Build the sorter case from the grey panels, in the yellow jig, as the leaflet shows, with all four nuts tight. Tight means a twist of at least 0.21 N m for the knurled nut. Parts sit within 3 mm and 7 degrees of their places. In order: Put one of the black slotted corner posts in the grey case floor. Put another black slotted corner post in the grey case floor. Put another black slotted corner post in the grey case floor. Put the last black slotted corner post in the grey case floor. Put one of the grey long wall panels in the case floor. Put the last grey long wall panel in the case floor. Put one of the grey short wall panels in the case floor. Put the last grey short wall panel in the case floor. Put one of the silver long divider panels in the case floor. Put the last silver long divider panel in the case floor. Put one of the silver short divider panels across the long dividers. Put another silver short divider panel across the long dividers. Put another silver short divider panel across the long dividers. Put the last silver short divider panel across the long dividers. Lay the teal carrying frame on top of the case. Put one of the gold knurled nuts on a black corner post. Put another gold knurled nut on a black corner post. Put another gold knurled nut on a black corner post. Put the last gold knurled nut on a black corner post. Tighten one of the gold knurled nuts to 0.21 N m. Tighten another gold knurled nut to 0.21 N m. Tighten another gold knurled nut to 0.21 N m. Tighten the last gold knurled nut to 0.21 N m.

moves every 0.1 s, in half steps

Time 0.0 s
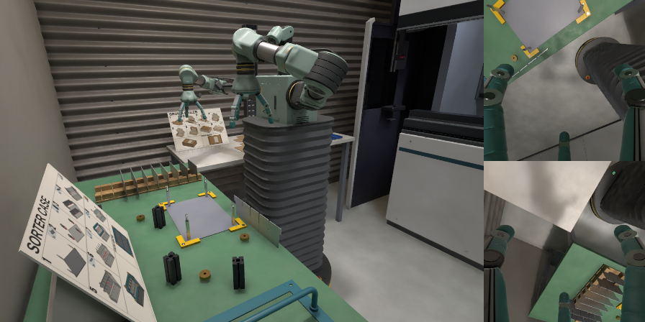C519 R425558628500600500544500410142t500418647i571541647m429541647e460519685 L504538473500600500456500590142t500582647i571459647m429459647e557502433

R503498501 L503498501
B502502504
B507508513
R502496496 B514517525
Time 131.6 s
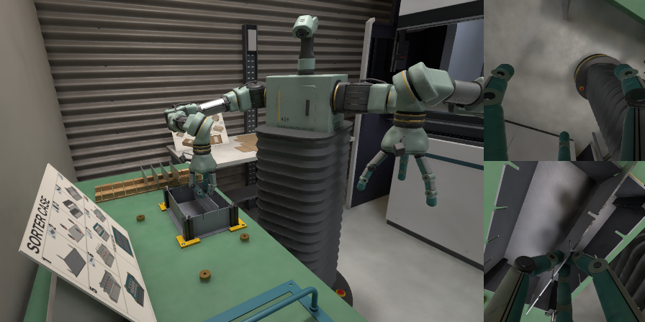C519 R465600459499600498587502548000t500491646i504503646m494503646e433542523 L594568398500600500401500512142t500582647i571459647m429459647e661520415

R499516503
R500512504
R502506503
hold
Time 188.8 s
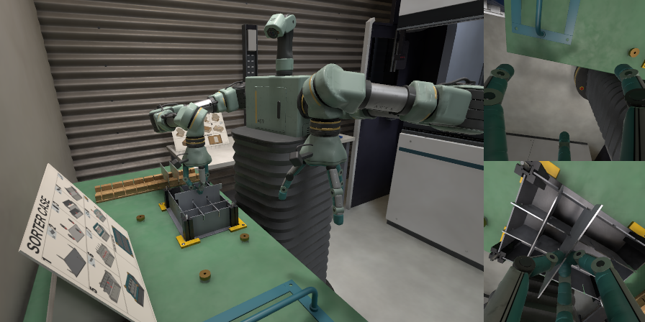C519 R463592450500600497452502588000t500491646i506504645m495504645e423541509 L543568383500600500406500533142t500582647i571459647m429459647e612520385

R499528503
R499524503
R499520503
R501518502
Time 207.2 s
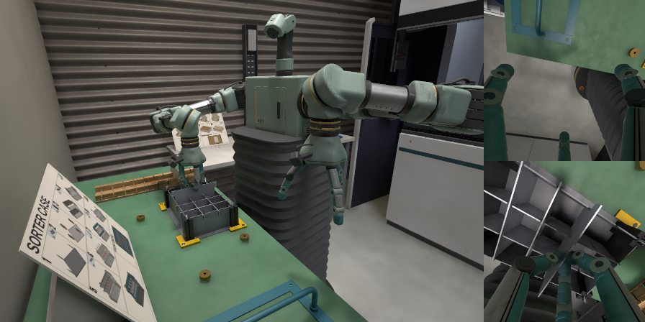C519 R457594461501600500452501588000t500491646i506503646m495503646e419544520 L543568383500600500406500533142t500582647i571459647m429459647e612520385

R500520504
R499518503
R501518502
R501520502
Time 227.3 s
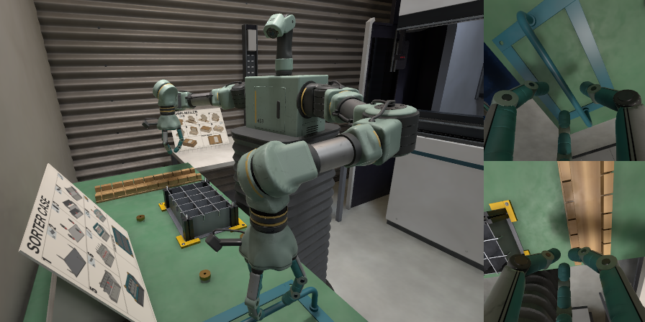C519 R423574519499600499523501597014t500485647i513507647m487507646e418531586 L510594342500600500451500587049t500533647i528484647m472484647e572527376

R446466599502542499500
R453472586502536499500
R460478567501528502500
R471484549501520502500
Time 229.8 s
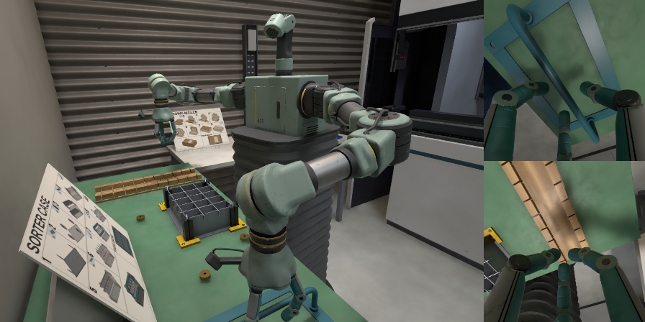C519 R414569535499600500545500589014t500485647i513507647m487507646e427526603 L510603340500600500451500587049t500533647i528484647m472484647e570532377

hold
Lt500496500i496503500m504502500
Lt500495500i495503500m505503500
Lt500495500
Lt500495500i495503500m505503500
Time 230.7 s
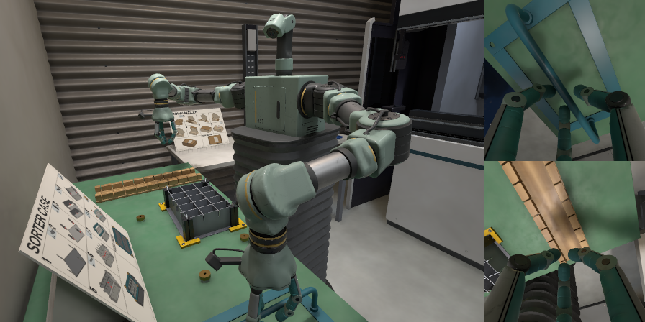C519 R414569535499600500545500589014t500485647i513507647m487507646e427526603 L510603340500600500451500587028t500523647i519489647m481489647e570532377

Lt500495500i495503500m505503500
Lt500495500i495503500m505503500
Lt500495500i495503500m505503500
Lt500495500i495503499m506503499
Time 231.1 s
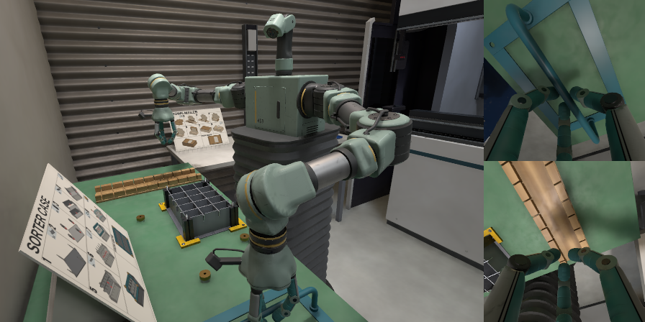C519 R414569535499600500545500589014t500485647i513507647m487507646e427526603 L510603340500600500451500587017t500517647i513492647m487492647e570532377

Lt500500499i494504499m506504499
Li494504499m506504499
Lm505504499
Lt500499500i494504499m506504499
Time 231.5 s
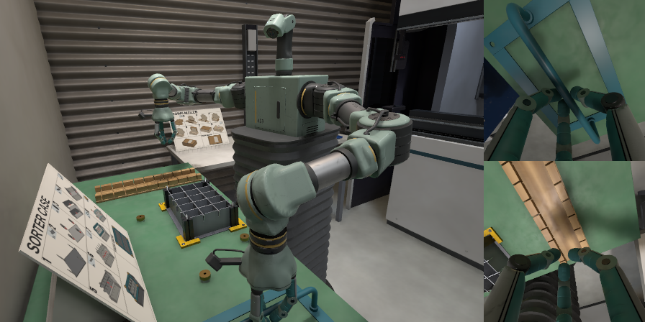C519 R414569535499600500545500589014t500485647i513507647m487507646e427526603 L510603340500600500451500587011t500519647i509494647m492494648e570532377

Lt500496499i495504497m505504497
Lt500488495i486509490m514510490
Lt500481489i477514481m523514481
Lt500478488i475515479m525516479
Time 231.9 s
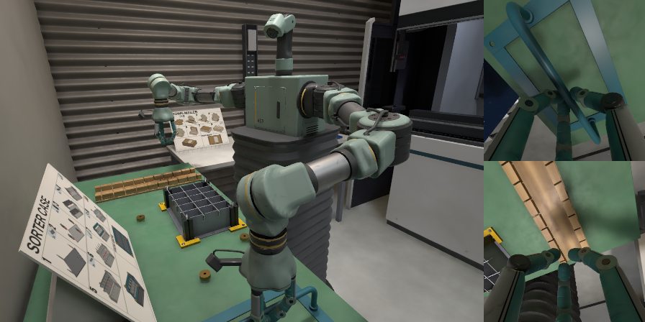C519 R414569535499600500545500589014t500485647i513507647m487507646e427526603 L510603340500600500451500587005t500517646i505496646m495496646e570532377

Li476515480
L501490502
hold
hold
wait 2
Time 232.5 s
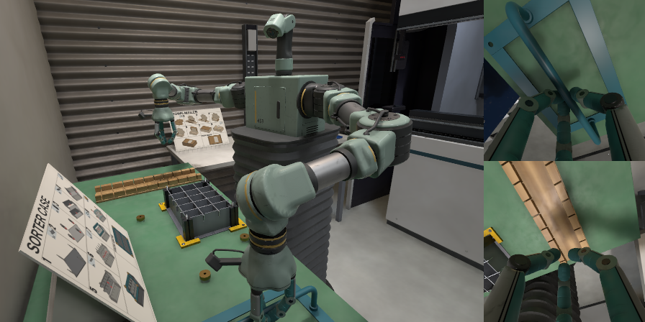C519 R414569535499600500545500589014t500485647i513507647m487507646e427526603 L510603340500600500451500587004t500517646i505496646m495496646e570532377

L501478502
L501458502
L498426504500496500500
L495396512500492500500
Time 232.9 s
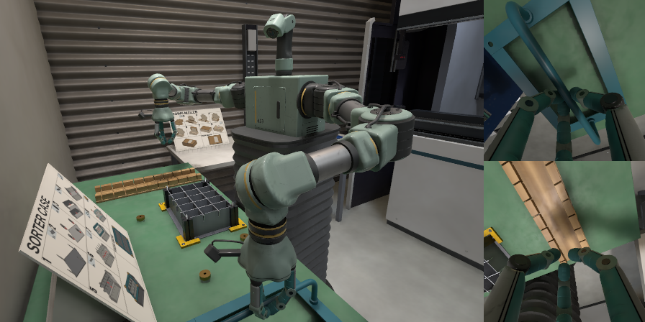C519 R414569535499600500545500589014t500485647i513507647m487507646e427526603 L510597340500600500450500587004t500517646i505496646m495496646e570529377

L485384539500480500500
L474388571500470500500
L463416603500460500500
L453444622500454500500
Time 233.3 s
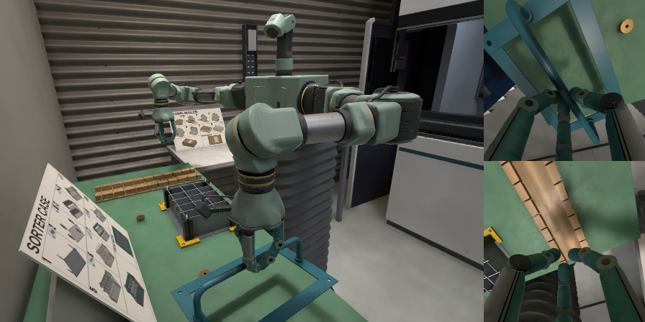C519 R414569535499600500545500589014t500485647i513507647m487507646e427526603 L505581351500600499436500577004t500517646i505496645m495496646e572521376

L449466631500450500500
L446478633500450500500
L444484635500448500500
L445488636502448499500
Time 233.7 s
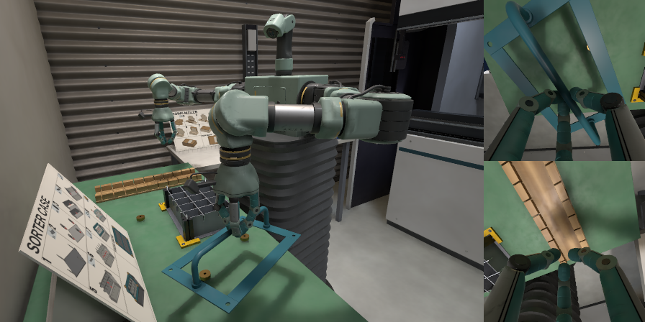C519 R414569535499600500545500589014t500485647i513507647m487507646e427526603 L496578373500600499417501556004t500517646i505496645m495496646e568521376

L445488636503448501500
L445488636501448502500
L447488635501448502500
L447486635500448500500e409522519
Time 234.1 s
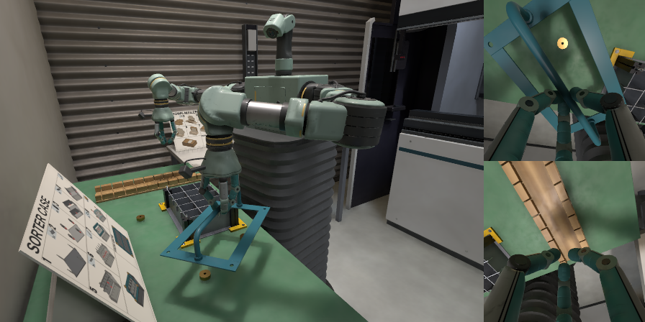C519 R414569535499600500545500589014t500485647i513507647m487507646e427526603 L487577395500600499405501530004t500517646i505496645m495496646e556524378

L448484637500448500500e403528524
L449482639500448500500e395524531
L449482639501448502500
L450484636501450502500
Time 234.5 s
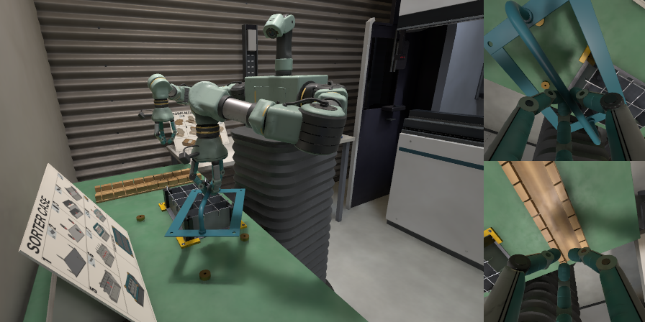C519 R414570535499600500545500589014t500485647i513507647m487507646e427526603 L478575417501600499400501501004t500517646i505496645m495496646e540527382

L449482634501450502500
L449482634500448500500
L447486635500448500500
L448492632502450499500
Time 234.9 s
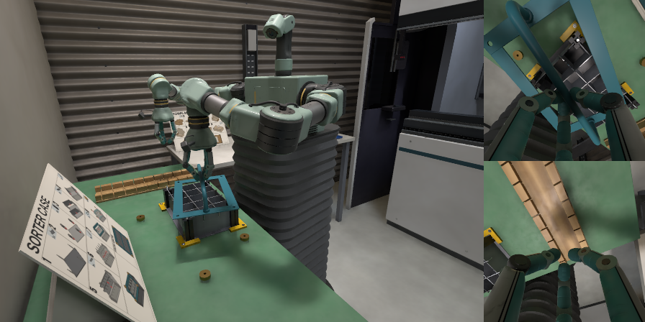C519 R413569535499600500545500589014t500485647i513507647m487507646e427526603 L469573439501600499404501473004t500517646i505496645m495496646e521529392

L452500621501454502500e405512576
L462508601501462502500e425516567
L475518568501472502500e451512547
L487524540e474510527
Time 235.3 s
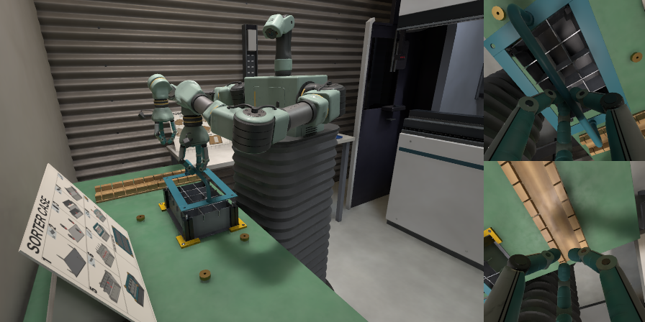C519 R413570535499600500545500589014t500485647i513507647m487507646e427526603 L462576455501600499411501454004t500517646i505496645m495497646e508532403

L496520516500492500500e490504511
Le496504505
hold
hold
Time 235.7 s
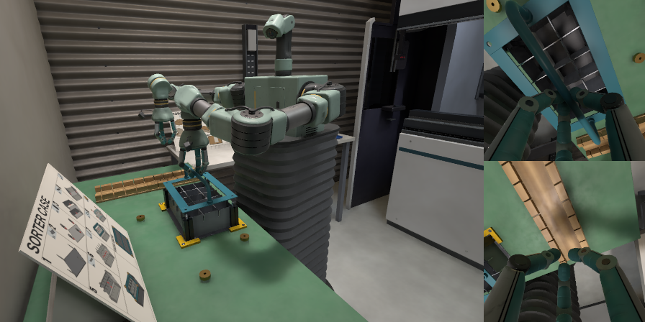C519 R414569535499600500545500589014t500485647i513507647m487507646e427526603 L461578456501600499412501452003t500517646i505497645m495497646e507533404

hold
hold
hold
L505496497
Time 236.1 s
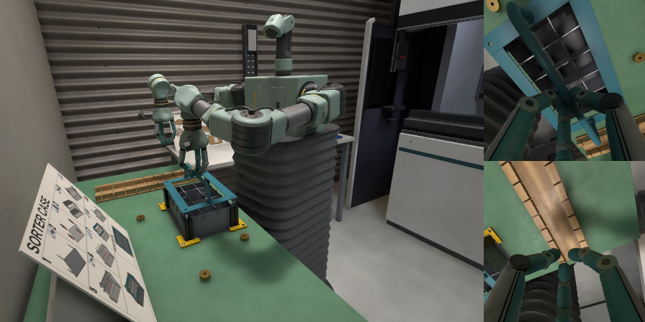C519 R413570535499600500545500589014t500485647i513507647m487507646e427526603 L461578456501600500412501452003t500517646i505497645m495497646e507533405

hold
hold
hold
hold
L504496500499500503500
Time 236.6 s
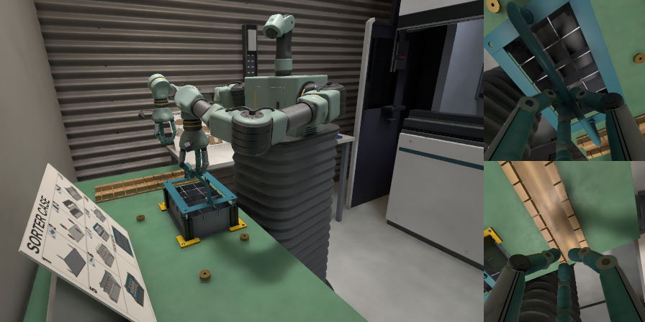C519 R413569535499600500545500589014t500485647i513507647m487507646e427526603 L461579455501600499412501452003t500517646i505497645m495497646e507533404

L505502501499498505500
L505506501500498507500
L505508501499498505500
L504508500
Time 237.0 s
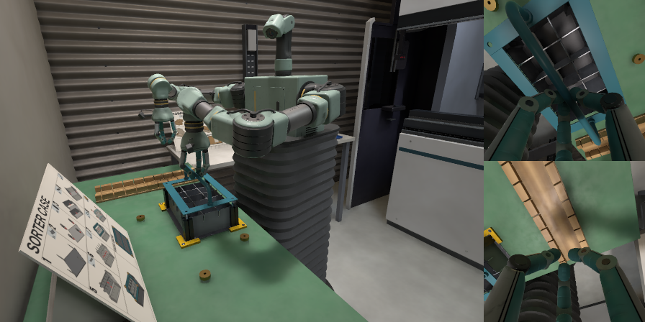C519 R414569535499600500545500589014t500485647i513507647m487507646e427526603 L462580456499600499413498451003t500517646i505497645m495497646e508535404

L504508500
L503510501
L503510501
L503508501
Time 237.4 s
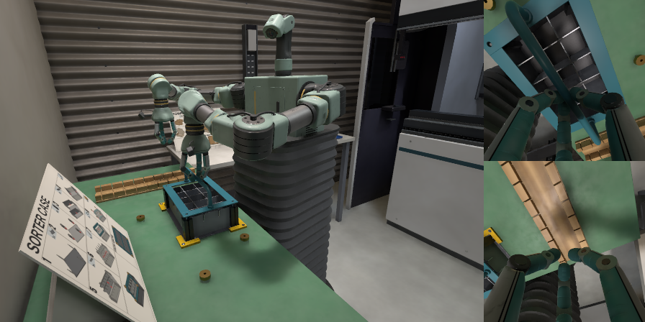C519 R413569535499600500545500589014t500485647i513507647m487507646e427526603 L462583456498600499413498451003t500517646i505497645m495497646e508536404

L504508500
L504508500
L504508500
L503504498
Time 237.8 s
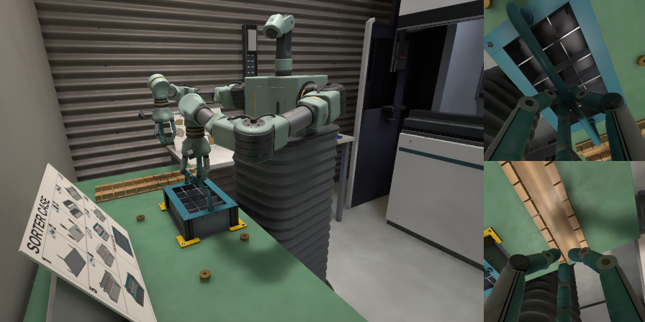C519 R413569535499600500545500589014t500485647i513507647m487507646e427526603 L462585456498600499413498451003t500517646i505497645m495497646e508538404

hold
hold
L503496501
hold
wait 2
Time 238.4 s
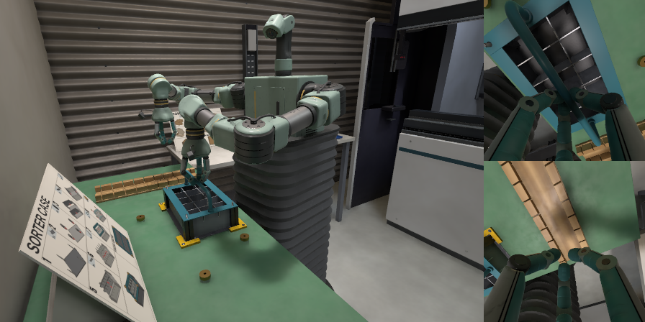C519 R413569535499600500545500589014t500485647i513507647m487507646e427526603 L462586455498600499413498451003t500516646i505497645m495497645e508538404

L504498500
Lt500491494i485506488m515506488
Lt500506500i503495498m496495498
Lt500517503i518487502m481487502
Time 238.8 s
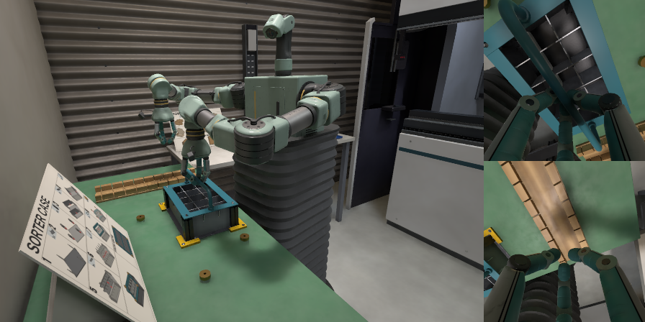C519 R413569535499600500545500589014t500485647i513507647m487507646e427526603 L462586455498600499413498451000t500512644i506499644m494499644e508539404

Lt500519503i520486503m480486503
L503494501t500515502i519489503m482489503
Lt500506501i509495501m491495501
Lt500501500m497498500
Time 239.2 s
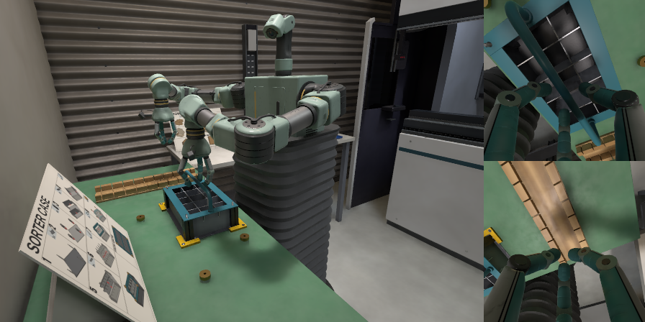C519 R414569535499600500545500589014t500485647i513507647m487507646e427526603 L462586456498600499413498451045t500532647i526485647m474485647e508538404

Lt500498500
L504488500
L504474500
L510450497500496500500
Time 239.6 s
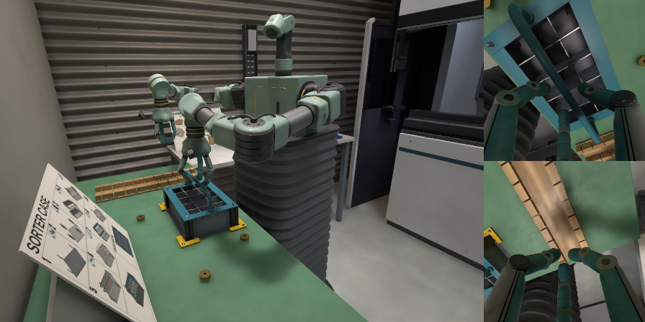C519 R414570535499600500545500589014t500485647i513507647m487507646e427526603 L462584456498600499413498451044t500530647i526485647m474485647e508537404

L519434493500490500500
L543440486500478500500
L569460478500468500500
L588486472500458500500e549502457
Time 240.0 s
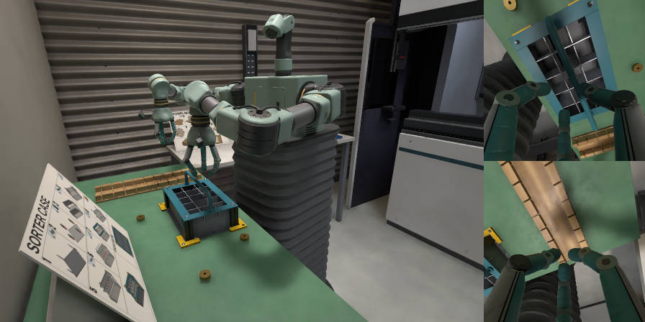C519 R413570535499600500545500589014t500485647i513507647m487507646e427526603 L469575453498600498420497440044t500530647i526485647m474485647e511532401

L595504468502454499500e559512454
L597516464502454499500
L591520458502454499500
L585522448502454499500e581516453
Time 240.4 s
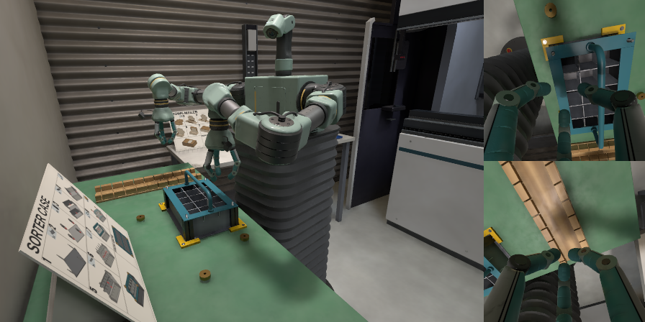C519 R414569535499600500545500589014t500485647i513507647m487507646e427526603 L484578447498600499438498422044t500530647i526485647m474485647e521535393

L577522437501452497500
L567522424501452497500
L558524417502454499500
L549530413500454500500
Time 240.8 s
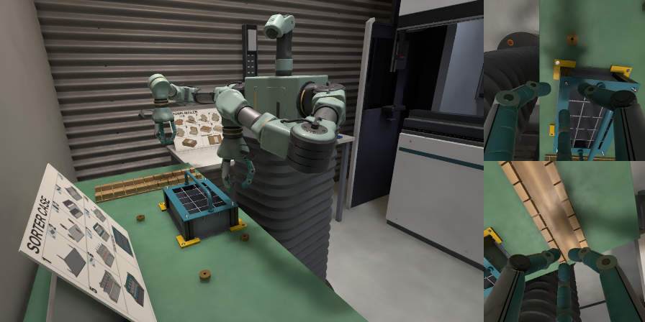C519 R414569535499600500545500589014t500485647i513507647m487507646e427526603 L494582435500600499461499408044t500530647i526485647m474485647e537538385

L542540413500454500500
L536562419500454500500
L531584426500456500500
L526594445500464500500
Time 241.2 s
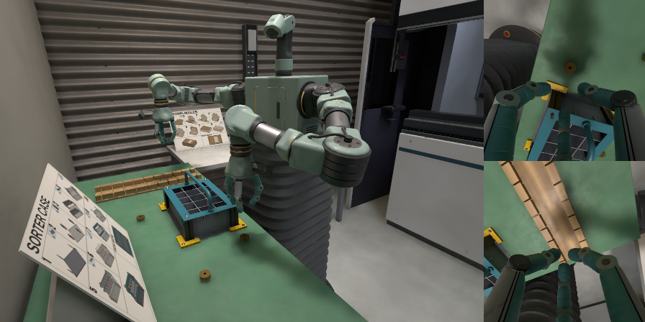C519 R414569535499600500545500589014t500485647i513507647m487507646e427526603 L499593422500600500486500401044t500530647i526485647m474485647e553544381

L518592464500472500500
L510576482500480500500
L505558493500486500500
L502534496
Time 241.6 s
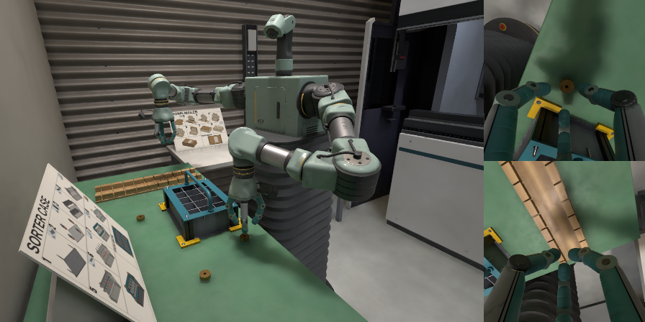C519 R414569535499600500545500589014t500485647i513507647m487507646e427526603 L501605419500600500497500400044t500530647i526485647m474485647e560553382

L502516499
hold
hold
hold
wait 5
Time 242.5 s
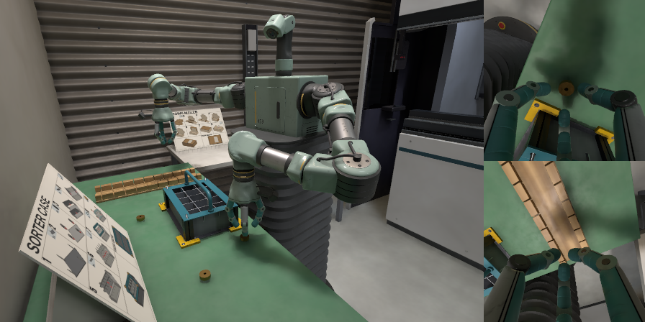C519 R414569535499600500545500589014t500485647i513507647m487507646e427526603 L501606419500600500498500400044t500530647i526485647m474485647e560554382

L499510498500502500500
L498522497500504500500
L497532495
L498534497500504500500
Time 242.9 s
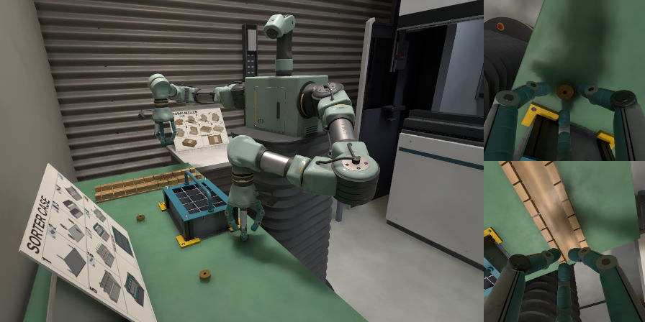C519 R414569535499600500545500589014t500485647i513507647m487507646e427526603 L500610418500600500496500400044t500530647i526485647m474485647e561555383

L499532498
L503526501
L503516501
hold
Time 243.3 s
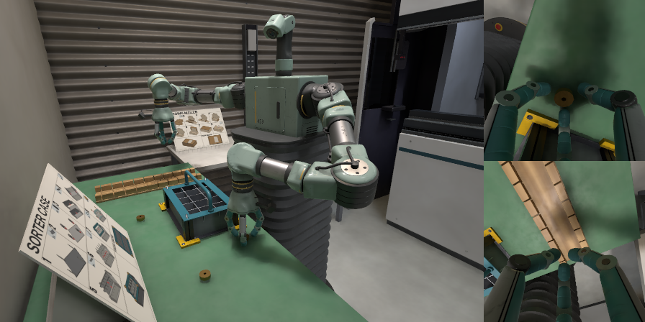C519 R414569535499600500545500589014t500485647i513507647m487507646e427526603 L500614418501600500495500400044t500530647i526485647m474485647e561558384

hold
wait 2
Lt500491500i493504500m508505500
Lt500487500i489506500m511506500
Lm510506500
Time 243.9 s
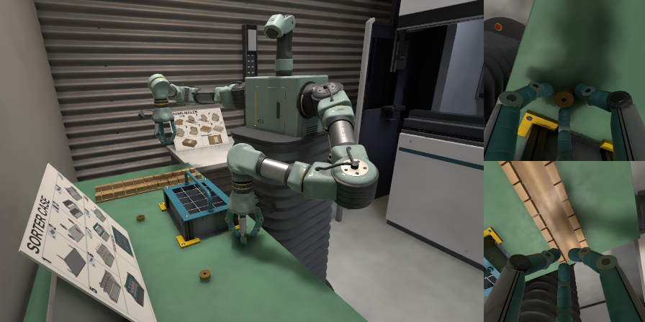C519 R414569535499600500545500589014t500485647i513507647m487507646e427526603 L500615418500600500495500400032t500523647i521488647m479488647e561558384

Lt500494498i492505497m508505497
Lt500488494i484509491m516509491
Lt500481490i476514485m523513485
Lt500481490i476513485m523513485
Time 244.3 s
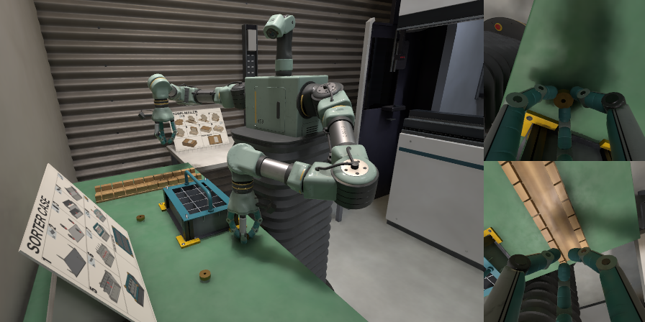C519 R414569535499600500545500589014t500485647i513507647m487507646e427526603 L500615418500600500495500400021t500518646i517490646m484491646e561558384

Lt500481489i475514484m524513484
Li475515484
Lm525512485
Li476517483
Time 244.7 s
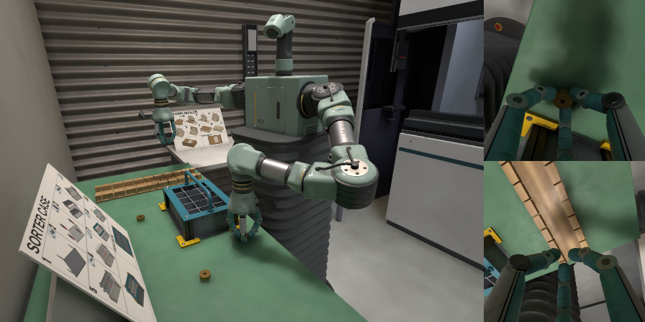C519 R414569535499600500545500589014t500485647i513507647m487507646e427526603 L500615418501600500495500400020t500516645i516489646m484492645e561558384

hold
L503496501m525511484
L503486501
L503470501
